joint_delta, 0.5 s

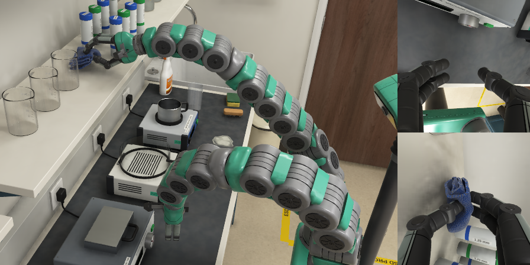R joints 8 11 -9 4 8 19 9, 857 -75 591, 94 8 -32, 32 3 95, 5, tips 0 -9 143, 12 13 147, -12 14 147. L joints -8 2 8 25 2 21 111, 521 106 172, 10 -33 -94, 27 -90 34, 41, tips 0 30 145, 12 -29 147, -12 -29 146. Camera 218 1109 1170, 20 -82 -53, -96 -28 7

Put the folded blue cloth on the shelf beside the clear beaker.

R484522513444484592501495t500505498i500491496m500491496 L500500500500500500500501t500500500i500500500m500500500
